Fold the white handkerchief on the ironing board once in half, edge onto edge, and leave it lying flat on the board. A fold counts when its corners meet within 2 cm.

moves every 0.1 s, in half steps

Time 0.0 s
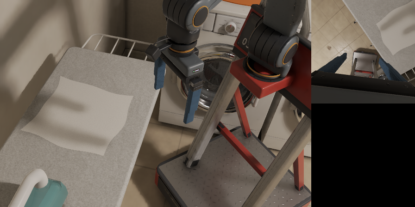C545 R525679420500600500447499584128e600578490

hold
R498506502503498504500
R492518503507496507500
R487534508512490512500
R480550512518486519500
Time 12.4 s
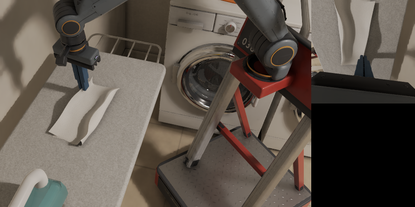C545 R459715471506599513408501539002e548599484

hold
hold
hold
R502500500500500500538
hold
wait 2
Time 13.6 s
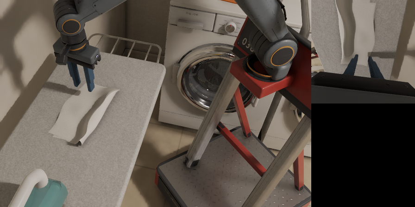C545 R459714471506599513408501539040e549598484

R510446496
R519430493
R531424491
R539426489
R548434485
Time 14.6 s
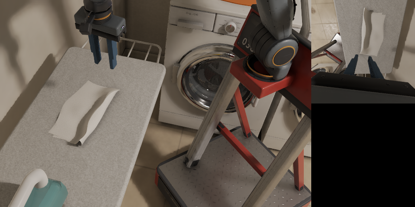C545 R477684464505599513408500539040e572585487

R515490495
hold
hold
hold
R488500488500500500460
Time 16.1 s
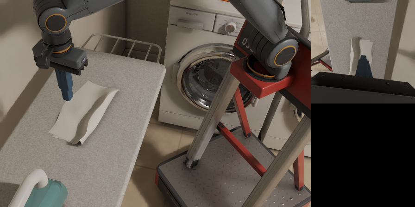C545 R452697437502600505406500534000e547603473

R469584471490496504500
R480580481
R488574488
R495558495498500502500
R498542498
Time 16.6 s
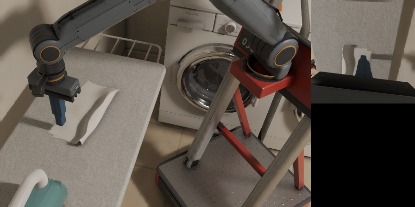C545 R447717432501600500405501532000e539610470

R500522500
hold
hold
hold
hold
R500504500
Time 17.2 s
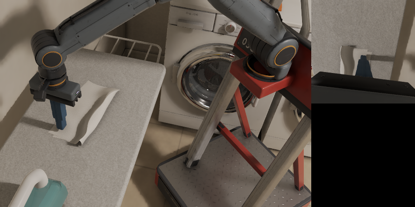C545 R447720432500600500405500532000e539611470

R498510500
R498512500
R500510500
R502512500
R500512500
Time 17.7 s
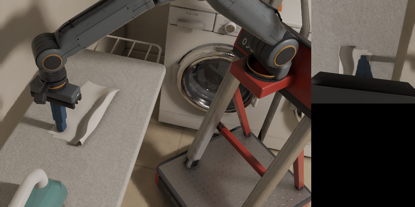C545 R447723432500600500405500532000e538612469

R500512500
R500512500
R500500500
hold
hold
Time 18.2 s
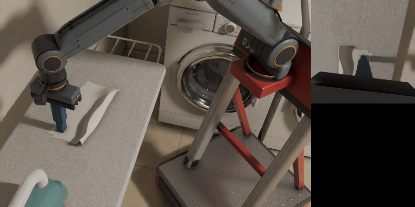C545 R447724432500600500405500532000e538612469

hold
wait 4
R504500497
R511500492
R516502487
R520502484
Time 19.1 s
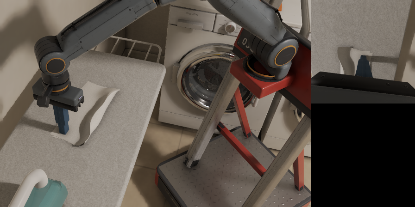C545 R450724430500600500405500532000e539611469

R516500489
R509500494
hold
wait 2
R500482500
R502462502500500500540
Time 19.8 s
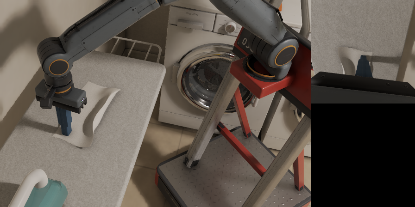C545 R451723429500600500405500532000e541610468

R511434504
R522416508
R533408515
R542416519
R549428522
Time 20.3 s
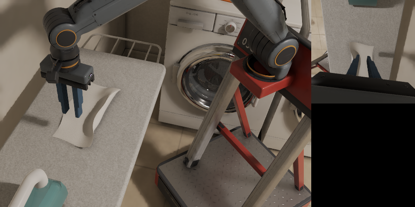C545 R458702432500600500405500532040e551599473

R549442522
R542456517
R531470513
R517486507
hold
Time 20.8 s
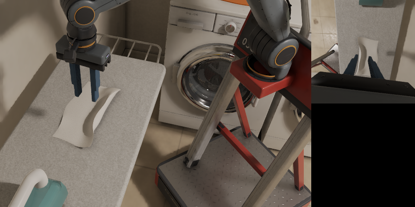C545 R467691436500600500405500532040e561592478

hold
hold
hold
hold
hold
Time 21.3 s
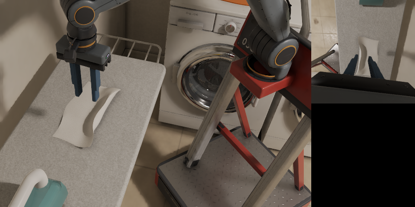C545 R467691436500600500405500532040e561592477

hold
hold
hold
hold
hold
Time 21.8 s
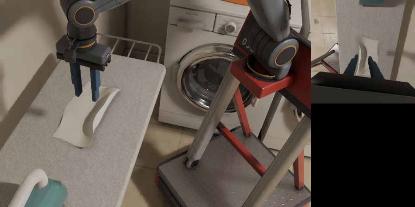C545 R467691436500600500405500532040e561592477

done
